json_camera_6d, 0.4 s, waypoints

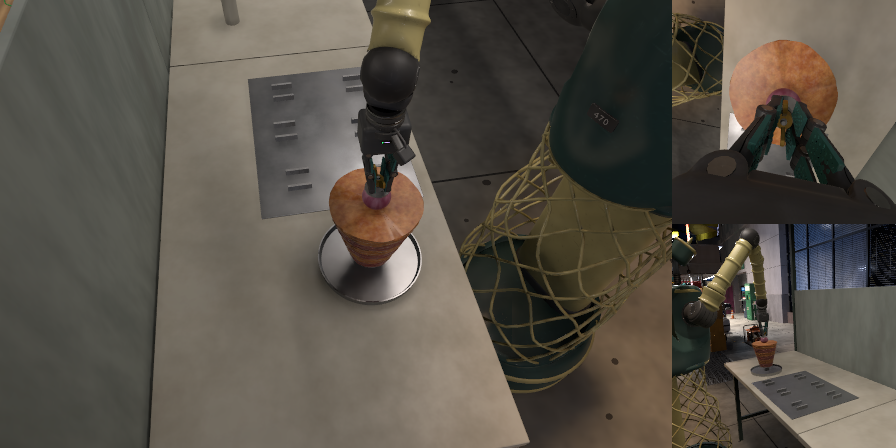R 80 -88 870, 0 58 81, -99 10 -7, 16. Base. Camera 966, 0 -58 -82
{"arm": {"position": [0.080, -0.088, 0.870], "rotation": [0.124, 0.808, -0.576, -0.992, 0.101, -0.071], "gripper": 0.016}, "base": [0.000, 0.000, 0.000]}

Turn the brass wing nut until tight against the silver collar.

{"arm": {"position": [0.081, -0.088, 0.870], "rotation": [-0.702, 0.582, -0.409, -0.712, -0.574, 0.405], "gripper": 0.000}, "base": [0.000, 0.000, 0.000]}
